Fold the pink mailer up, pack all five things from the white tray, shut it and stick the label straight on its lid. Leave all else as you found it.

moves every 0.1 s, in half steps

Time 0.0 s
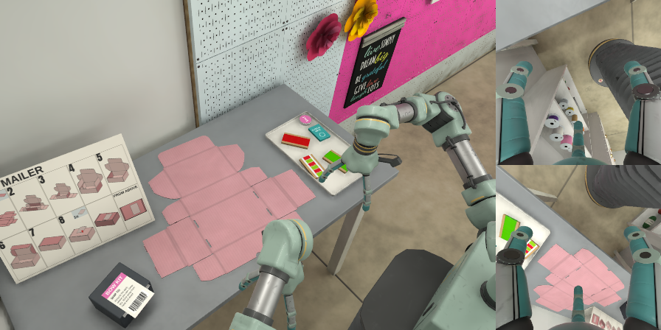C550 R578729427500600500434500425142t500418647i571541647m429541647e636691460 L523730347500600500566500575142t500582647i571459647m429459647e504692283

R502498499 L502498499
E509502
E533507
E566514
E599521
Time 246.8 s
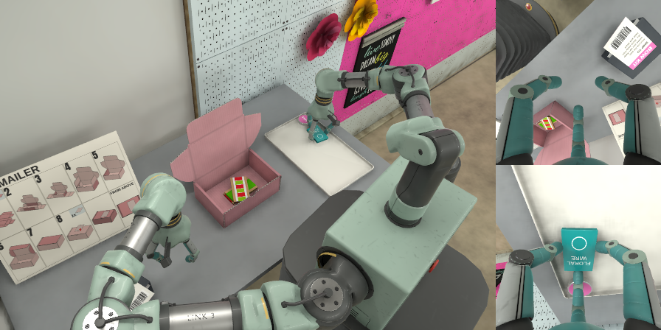C550 R571778529500600500400500502056t500465647i532519647m469517647e624691491 L461732374500600500415500448059t500538646i532481646m468481646e448674305

R502504501500498500500t500503499i496497499m503499499
Rt500509496i487493495m511494496
R503504499t500515494i479488491m519490492
Rt500517494i478487491m520489492
Ri481485492m514492494
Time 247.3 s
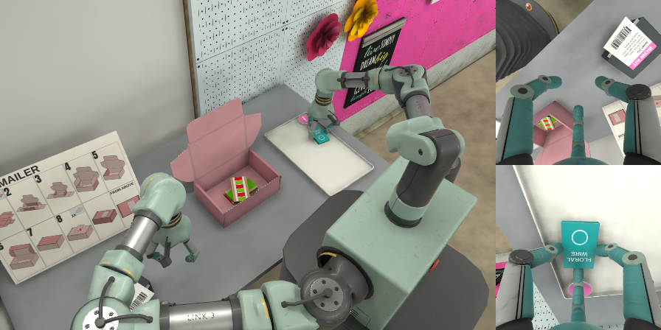C550 R571778529500600499400500501044t500467646i527521645m480512643e624691491 L461732374500600500415500448059t500538646i532481646m468481646e448674305

R501500498i484482493m507496498
R501492498i485481493m504498499
R501480498i486480493
R503446497t500517494i487479492
R503408492
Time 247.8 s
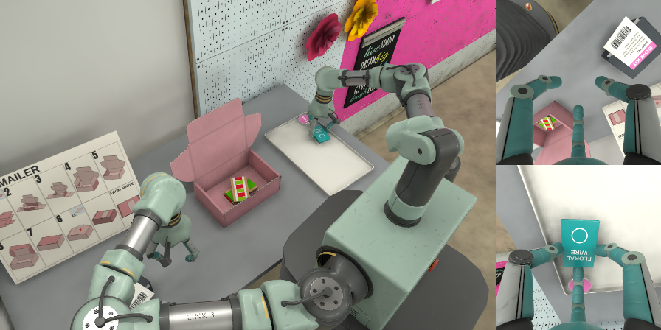C550 R571775529500600500400500501044t500467646i527520646m480511643e625690491 L461732374500600500415500448059t500538646i532481646m468481646e448674305

R492370479t500516495i488478492m504498499
R475352460500504500500
R447376424500508500500i488477492m503499499e498436499
R419418387500510500500e472448503
R401458360501512498500m501500500
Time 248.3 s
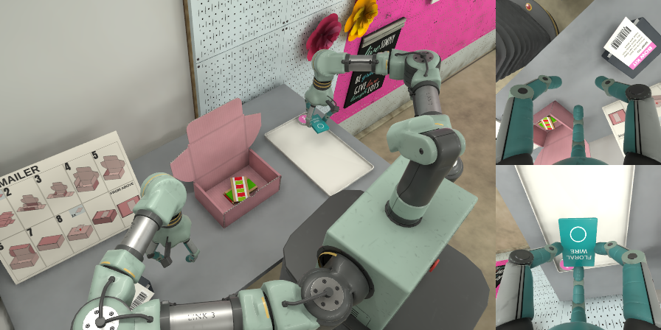C550 R563753517499600500400499505044t500466646i530518646m481511643e628678491 L461732374500600500415500448059t500538646i532481646m468481646e448674305

R392480348501514498500
R388486347498516499500m499499500
R387488347498516499500
R381488351498516499500
R371492354500516500500
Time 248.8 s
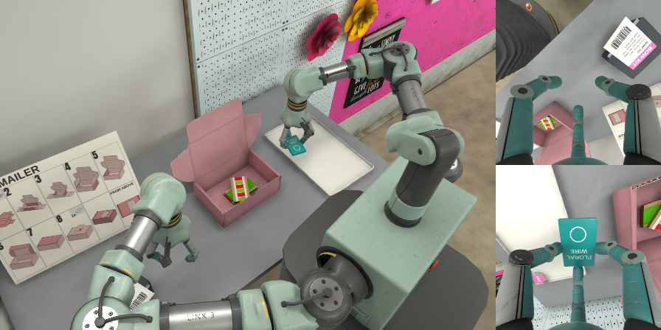C550 R542750490500600500401500514045t500466646i530518646m480511643e610673492 L461732374500600500415500448059t500538646i532481646m468481646e448674305

R363500368499518502500t501517494m499500501
R356508383499520502500
R352512400499520502500i484482492m509495495
R351512410499520502500
R364512421499518502500i485480492m504499498
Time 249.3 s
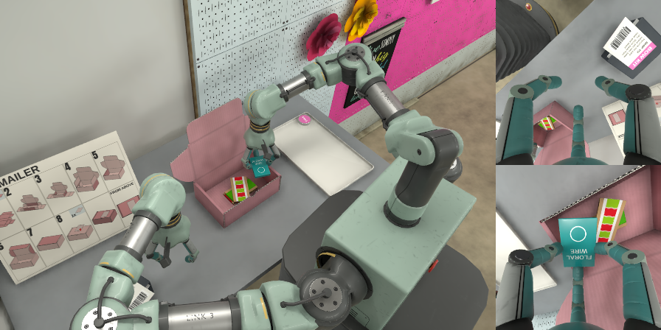C550 R511752466500600500404500528044t500466646i530518646m482510642e578671485 L461732374500600500415500448059t500538646i532481646m468481646e448674305

R388508431499516502500t501517494m501500500
R427504453
R463502473
hold
hold
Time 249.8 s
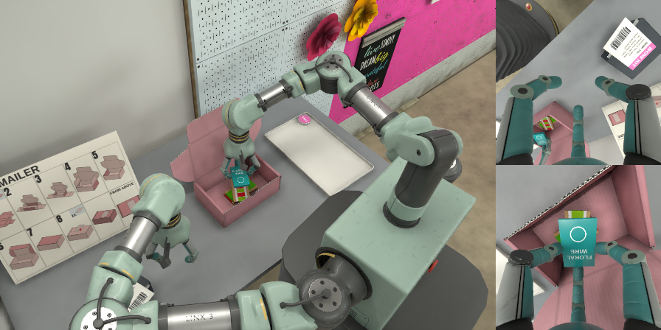C550 R498754459500600500406500534044t500466646i530518646m481511643e563672478 L461732374500600500415500448059t500538646i532481646m468481646e448674305

hold
hold
hold
hold
R506496502
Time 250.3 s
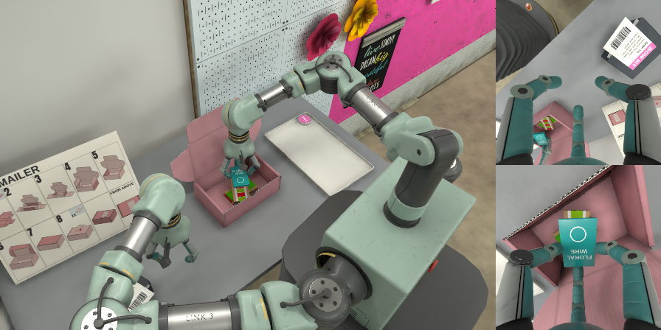C550 R498754459500600500406500534044t500466646i530518646m481511643e563672478 L461732374500600500415500448059t500538646i532481646m468481646e448674305

hold
hold
R506498502
hold
Rt501517494m501498499
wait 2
